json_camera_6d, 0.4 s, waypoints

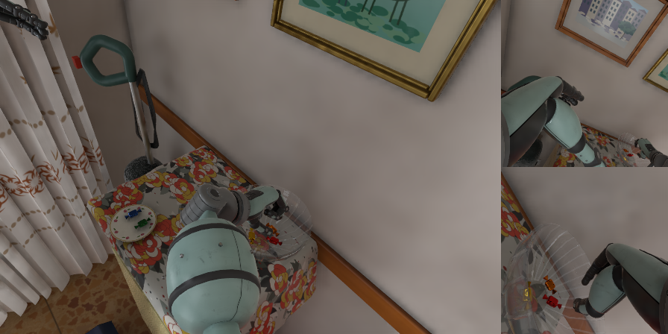R 51 123 662, 44 68 59, 54 -72 44, 14, tips 15 26 124, 15 67 125, 6 44 71, -10 40 66. L -427 -236 530, 74 65 16, -40 62 -67, 96, tips 15 12 123, 21 -106 124, 4 -106 125, -13 -107 122. Camera 1527, 10 -71 -70
{"right": {"position": [0.051, 0.123, 0.662], "rotation": [-0.720, -0.127, 0.682, 0.539, -0.721, 0.436], "gripper": 0.014, "thumb": [0.015, 0.026, 0.124], "index": [0.015, 0.067, 0.125], "middle": [0.006, 0.044, 0.071], "ring": [-0.010, 0.040, 0.066]}, "left": {"position": [-0.427, -0.236, 0.530], "rotation": [0.533, -0.437, -0.725, -0.402, 0.623, -0.671], "gripper": 0.096, "thumb": [0.015, 0.012, 0.123], "index": [0.021, -0.106, 0.124], "middle": [0.004, -0.106, 0.125], "ring": [-0.013, -0.107, 0.122]}}

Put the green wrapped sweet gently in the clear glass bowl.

{"right": {"position": [0.027, 0.057, 0.599], "rotation": [-0.809, -0.005, 0.588, 0.379, -0.768, 0.516], "gripper": 0.014, "thumb": [0.015, 0.026, 0.124], "index": [0.015, 0.067, 0.125], "middle": [0.006, 0.044, 0.074], "ring": [-0.010, 0.040, 0.065]}, "left": {"position": [-0.427, -0.236, 0.530], "rotation": [0.532, -0.437, -0.725, -0.402, 0.623, -0.671], "gripper": 0.096, "thumb": [0.015, 0.012, 0.123], "index": [0.021, -0.106, 0.124], "middle": [0.004, -0.106, 0.125], "ring": [-0.013, -0.107, 0.122]}}
